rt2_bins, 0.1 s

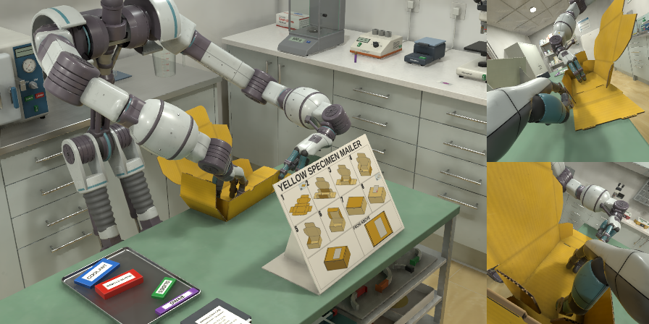R 620 -36 904, -16 -1 -99, -17 99 2, 73, tips 22 12 153, 30 105 155, 7 105 153. L 666 248 894, -12 -41 -91, -24 90 -37, 0, tips 45 -96 117, 40 -136 150, 7 -50 80. Base. Camera 1962 -1328 1905, -63 65 -42, 72 69 -2

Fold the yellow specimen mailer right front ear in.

0 128 128 128 128 128 128 97 128 128 128 128 128 128 128 128 128 124 127 129 128 128 128 255 128 128 128 128 128 128 128 128 128 128 128 128
